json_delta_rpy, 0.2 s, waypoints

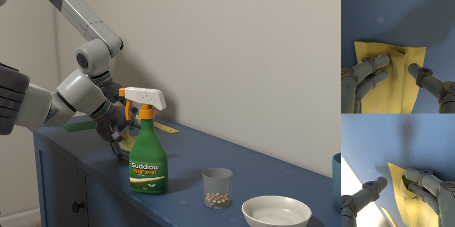R 447 335 832, 46 49 -74, -74 -25 -62, 27, tips 0 -24 145, 12 18 146, -12 22 146. L 341 515 834, 30 17 -94, 81 47 34, 26, tips 0 23 145, 12 -21 146, -12 -21 147. Camera 762 -748 1191, -21 95 -23, 98 21 -2

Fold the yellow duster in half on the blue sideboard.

{"right": {"position": {"x": 10.3, "y": 5.9, "z": 0.6}, "grip": 0.19, "thumb": {"thumb_x": 0.0, "thumb_y": 2.2, "thumb_z": -0.1}, "index": {"index_x": 0.0, "index_y": 2.0, "index_z": 0.4}, "middle": {"middle_x": 0.0, "middle_y": -1.5, "middle_z": 0.0}}, "left": {"position": {"x": 16.9, "y": 9.1, "z": 0.7}, "rotation": {"roll": -0.1, "pitch": 0.1, "yaw": -0.1}, "grip": 0.19, "thumb": {"thumb_x": 0.0, "thumb_y": -1.1, "thumb_z": -0.1}, "index": {"index_x": 0.0, "index_y": 0.2, "index_z": -0.4}, "middle": {"middle_x": 0.0, "middle_y": 0.4, "middle_z": -0.6}}}
